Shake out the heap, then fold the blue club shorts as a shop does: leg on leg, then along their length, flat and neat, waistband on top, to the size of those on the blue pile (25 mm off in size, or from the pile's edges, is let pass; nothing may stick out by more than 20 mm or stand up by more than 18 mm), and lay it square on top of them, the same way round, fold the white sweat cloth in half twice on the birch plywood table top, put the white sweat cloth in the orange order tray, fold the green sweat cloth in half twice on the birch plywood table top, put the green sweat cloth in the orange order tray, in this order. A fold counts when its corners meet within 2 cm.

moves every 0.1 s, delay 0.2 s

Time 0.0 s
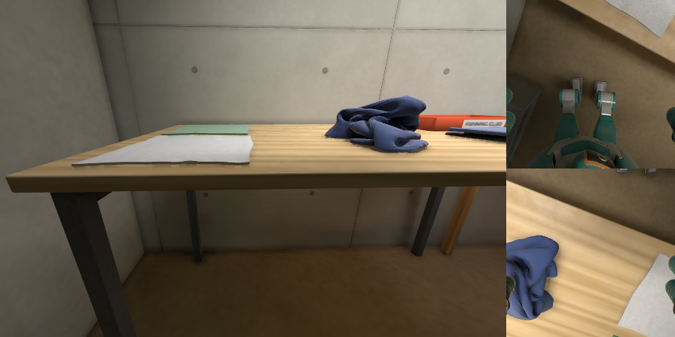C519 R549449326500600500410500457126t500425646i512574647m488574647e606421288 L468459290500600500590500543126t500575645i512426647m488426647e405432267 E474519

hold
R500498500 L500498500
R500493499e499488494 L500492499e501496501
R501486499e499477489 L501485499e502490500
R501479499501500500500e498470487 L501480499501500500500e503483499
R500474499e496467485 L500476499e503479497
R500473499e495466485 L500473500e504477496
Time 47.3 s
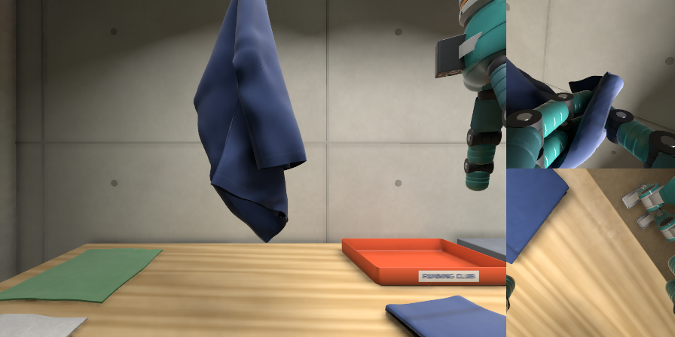C500 R555506290500600500442500419126t500425646i512574647m488574647e621465258 L493407340527517595480405523000t500512646i512496647m488496647e413427260 E500500

hold
hold
hold
hold
hold
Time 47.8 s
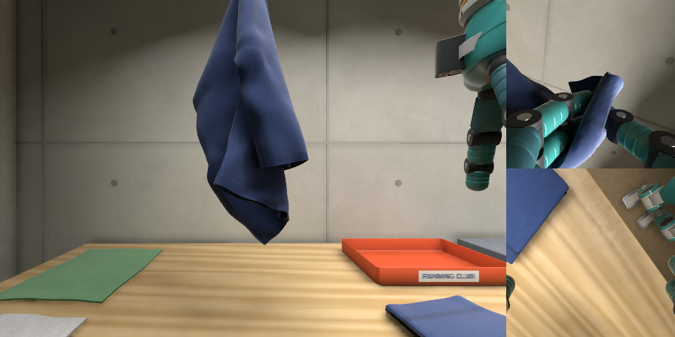C500 R555506290500600500442500419126t500425646i512574647m488574647e621465258 L493407340527517595480405523000t500512646i512496647m488496647e413427260 E500500

hold
hold
hold
hold
hold
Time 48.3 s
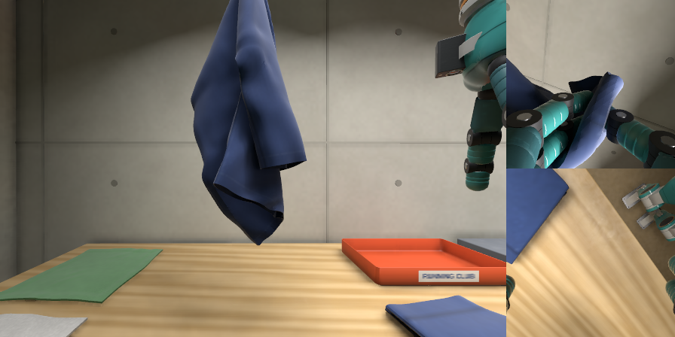C500 R555506290500600500442500419126t500425646i512574647m488574647e621465258 L493407340527517595480405523000t500512646i512496647m488496647e413427260 E500500

hold
hold
hold
hold
hold
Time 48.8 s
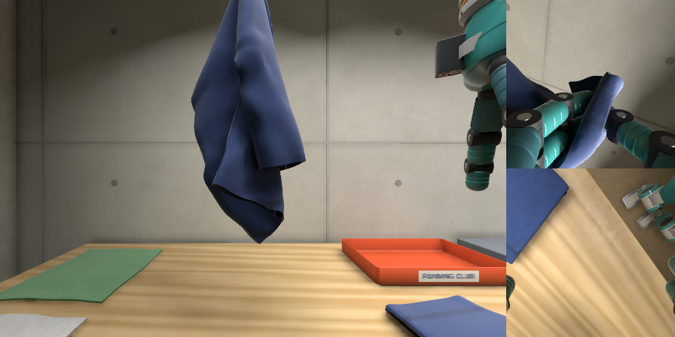C500 R555506290500600500442500419126t500425646i512574647m488574647e621465258 L493407340527517595480405523000t500512646i512496647m488496647e413427260 E500500

hold
hold
hold
hold
hold
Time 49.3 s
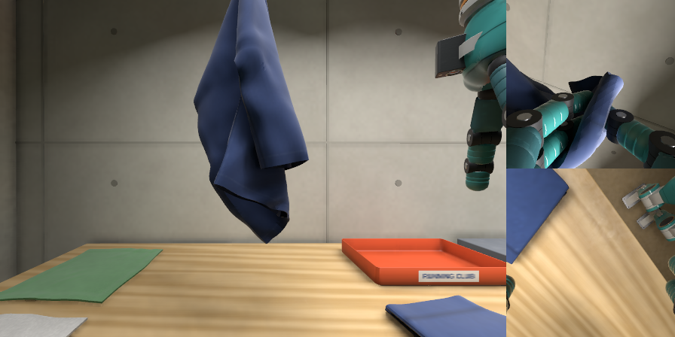C500 R555506290500600500442500419126t500425646i512574647m488574647e621465258 L493407340527517595480405523000t500512646i512496647m488496647e413427260 E500500

hold
hold
hold
hold
hold
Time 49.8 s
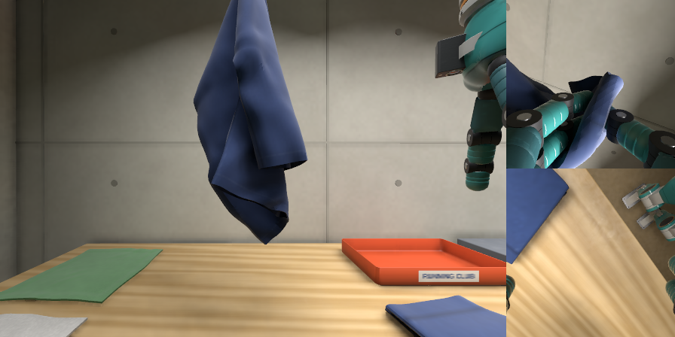C500 R555506290500600500442500419126t500425646i512574647m488574647e621465258 L493407340527517595480405523000t500512646i512496647m488496647e413427260 E500500

hold
hold
hold
hold
hold
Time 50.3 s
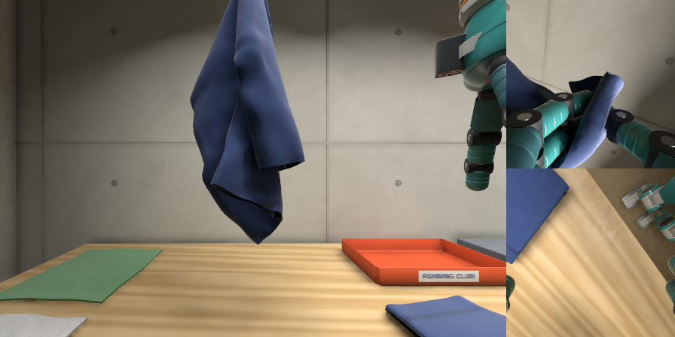C500 R555506290500600500442500419126t500425646i512574647m488574647e621465258 L493407340527517595480405523000t500512646i512496647m488496647e413427260 E500500

hold
hold
hold
hold
hold
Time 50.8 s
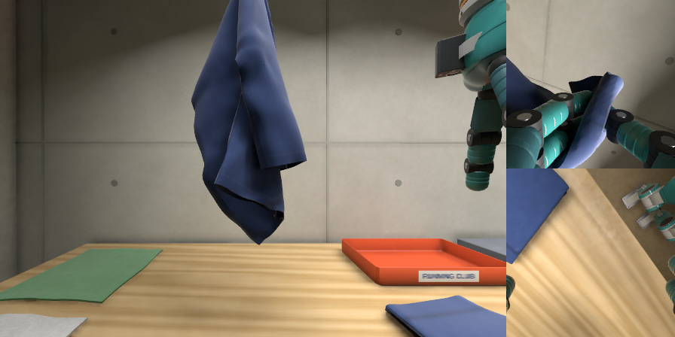C500 R555506290500600500442500419126t500425646i512574647m488574647e621465258 L493407340527517595480405523000t500512646i512496647m488496647e413427260 E500500

hold
hold
hold
hold
hold
